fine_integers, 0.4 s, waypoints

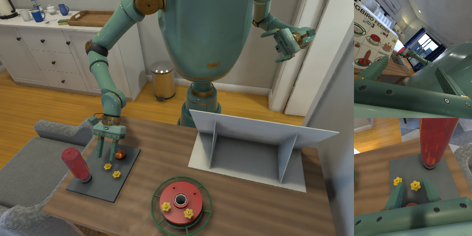R 388 -507 76, 59 -34 -73, -49 -87 1, 44. L 205 221 306, 30 -95 8, -80 -20 57, 110. Base. Camera 925 -321 715, -71 13 -69, 23 97 -6
38763,-50692,7638,26609,-6945,10502,4447,20544,22085,30575,14908,-5103,10182,11000,0,0,0

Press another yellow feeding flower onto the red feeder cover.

38633,-51066,6969,26582,-6945,10472,4447,20562,22084,30596,14910,-5101,10181,11000,-7,-2,-2
